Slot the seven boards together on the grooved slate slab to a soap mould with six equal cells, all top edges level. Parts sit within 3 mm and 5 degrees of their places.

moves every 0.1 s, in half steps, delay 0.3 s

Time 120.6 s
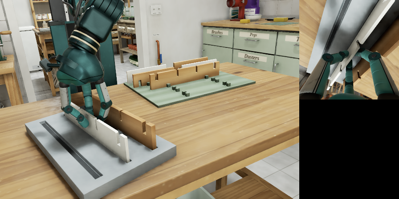C521 R460556373499600501578500563014t500491653i516509653m484509652e448491444

Rt500498500i502501500m498501500
Rt500498500
Rt500498500i502501500m498501500
Rt500498500
Rt500498500i502501500m498501500
hold
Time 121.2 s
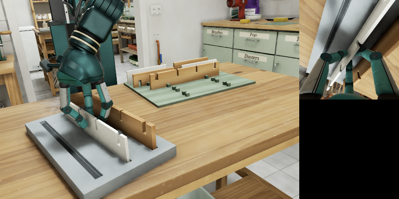C521 R460556373499600501578500563022t500486653i519511653m481511652e448491444

Rt500498500i502501500m498501500
hold
Rt500498500i502501500m498501500
R500498500m498501500
R501490502t500498500i502501500m498501500
R501482502m498501500
R501470502499500498500t500498499i502501499m498501500
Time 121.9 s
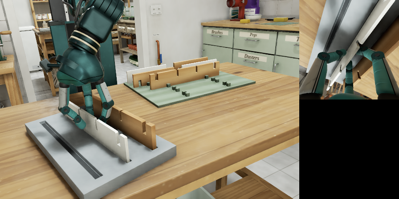C521 R460556373499600501578500563029t500483653i522513653m478513652e448491444

R498460501t500498499m498501500
R498450501499500498500i502501500m497501500
R500444504t500498499i503502500
R513442520500494500500t500498499m497502500
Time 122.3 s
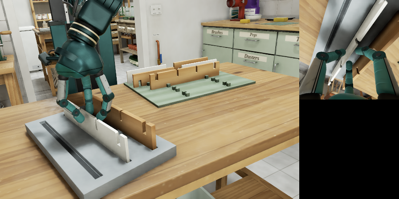C521 R460550373500600501578500563034t500480652i524514652m475514652e448492445

R527446538500484500500t500498499i503502500
R545462562500474500500t500497500
R557478581500470500500t500496500
R562492587502468499500t500496500
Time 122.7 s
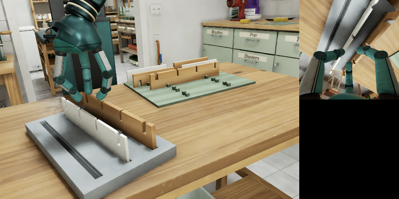C521 R463538377500600500574500567040t500478651i527516652m472516652e447492448

R561498585502466499500t500495501
R559500586502464499500t500495501
R559502589502464499500t500495501
R559502589502466499500t500496500
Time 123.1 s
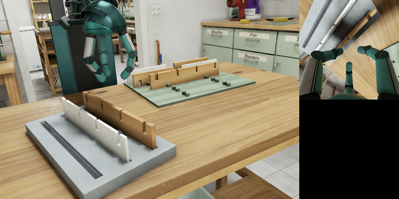C521 R475535395500600500557500582045t500473652i528516652m472516652e444494459

R559502586502466499500
R565502583502466499500
R565502583502466499500
R564502586502466499500
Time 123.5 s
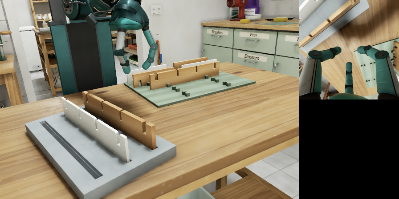C521 R487535413500600499534501594048t500468652i528516652m472516652e440494464

R562504587502466499500
R562504587502466499500
R563504589504466498500
R565506588504466498500
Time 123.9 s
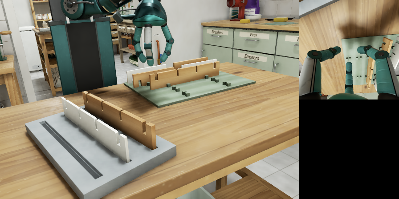C521 R500535431499600499510501600049t500467652i528516652m472516652e440494464

R563508589502466499500
R561508585502466499500
R558510583502466499500
R552514577502470499500
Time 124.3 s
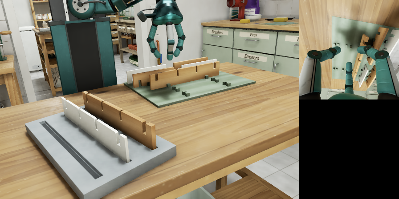C521 R513536450500600499485500599049t500467652i528516652m472516652e447494465

R546518566502474499500
R538524550502480499500
R530528539501484497500
R517528523
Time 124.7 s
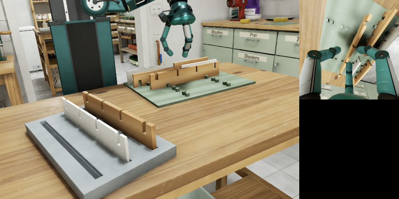C521 R524539466499600500463500593049t500467652i528516652m472516652e455493468

R507524510502496499500
R502514504
R500504500
hold
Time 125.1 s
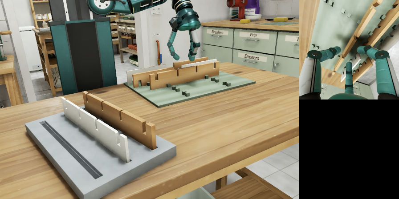C521 R528545472500600500456500590049t500467652i528516652m472516652e457492470

hold
R499508498t500501500i499499500m501499500
R497518499t500503499i496498499m504498499
R496532497t500501500i499499500m501499500
R496542497t500502500i497498499m503498499
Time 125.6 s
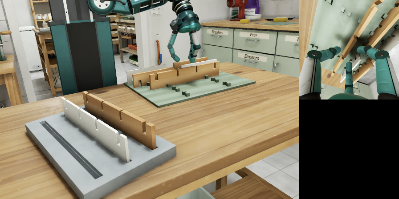C521 R528546472500600500456500590048t500467652i528516652m472516652e457492470

R499542498t500500501i501501501m499501501
R500534500
R500524500
R500518500
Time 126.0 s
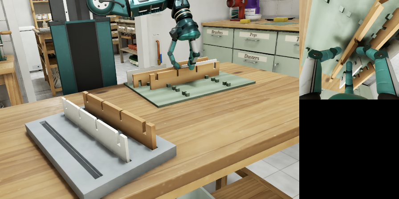C521 R528554471500600500456500590043t500469652i526515652m474515652e457493470

hold
R500502500
hold
hold
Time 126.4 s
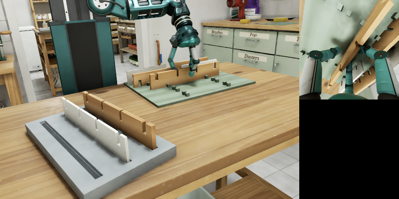C521 R528558471500600500456500590045t500469653i527516653m473516653e457493470

Rt500502501i498499500m502499500
hold
Rt500502501i498499500m502499500
Rt500502501i498499500m503499500
Rt500502501i498499500
Rt500502501i497499500m503498500
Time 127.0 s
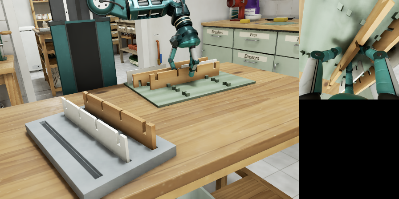C521 R528558471500600500456500590041t500471654i525514653m475515653e457493470

Rt500502501
Rt500502501
Rt500502501
Rt500502501
Rt500503500
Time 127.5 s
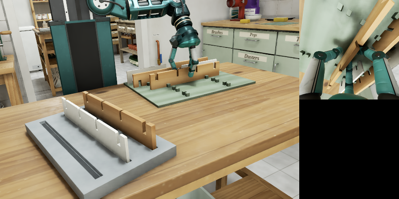C521 R528558471500600500456500590035t500474655i523513653m478513653e457493470

Rt500504500
Rt500504499
Rt500505499
Rt500505499
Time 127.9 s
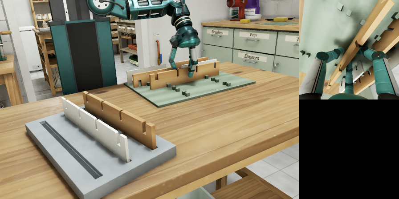C521 R528558471500600500456500590033t500477656i522513653m478513653e457493470

Rt500504499
Rt500504499
Rt500504499
Rt500504499
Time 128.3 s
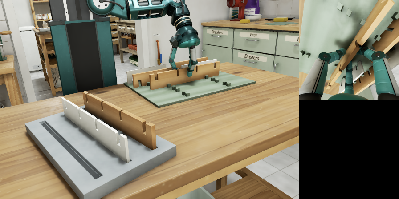C521 R528558471500600500456500590029t500483655i522513653m478513653e457493470

Rt500504499
Rt500504499
Rt500504499
Rt500505498m500500499
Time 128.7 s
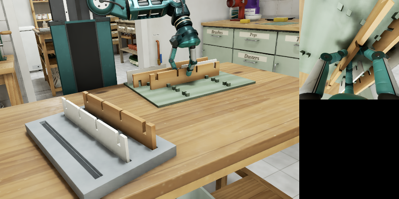C521 R528558471500600500456500590026t500488654i522513653m478513653e457493470

Rt500506498i499499500
Rt500506497i499499499
Rt500506497i498499499
Rt500507497
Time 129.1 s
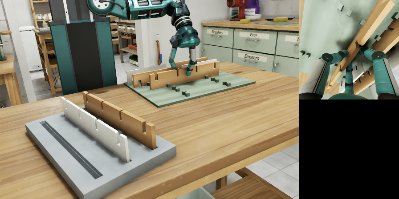C521 R528558471500600500456500590025t500490653i523513653m477513652e457493470

hold
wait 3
R500496500
R500494500
R500490500
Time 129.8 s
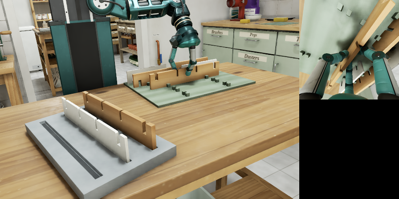C521 R528558471500600500456500590025t500490653i522513652m477513652e457493470

R500486500
R500480500
R500478500
R500478500
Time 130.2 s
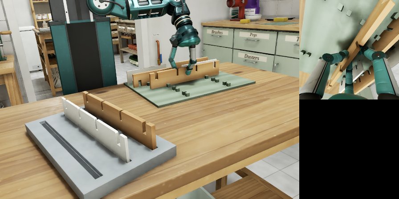C521 R528556471500600500456500590025t500490653i522513652m477513652e457493470

R501476497
R499478498
R498480501
hold
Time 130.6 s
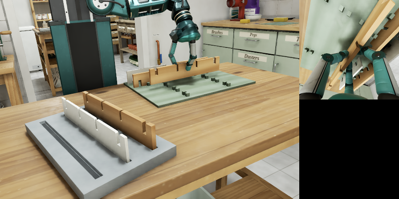C521 R528552471500600500456500590025t500490653i522513652m477513652e456493469

R500496500
hold
hold
R497490495
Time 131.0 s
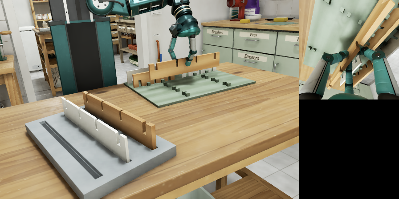C521 R528549471500600500456500590025t500490653i522513652m477513652e456493469

R493480490
R489474483
R483472477500504500500
R477468469500508500500
R470468461498510501500
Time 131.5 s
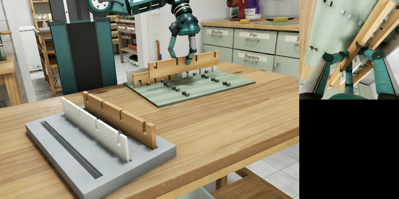C521 R527546470500600500456500590025t500490653i522513652m477513652e455493469

R465474455498514501500
R461482453500516500500
R459488449500518500500
R463492447500520500500
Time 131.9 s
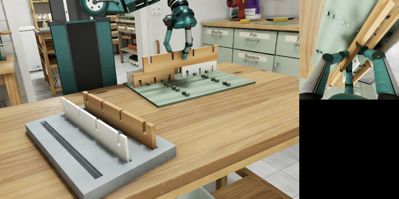C521 R522540463500600500461500592025t500490653i522513652m477513652e450494467

R463494447498522501500
R463496447498522501500
R460496446498522501500
R457498448500522500500
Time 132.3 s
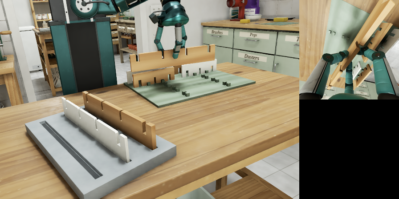C521 R514537452501600500474500597025t500490653i522513652m477513652e444494465

R457498448500522500500
R460498446498522501500
R462498445498524501500
R463500447498524501500
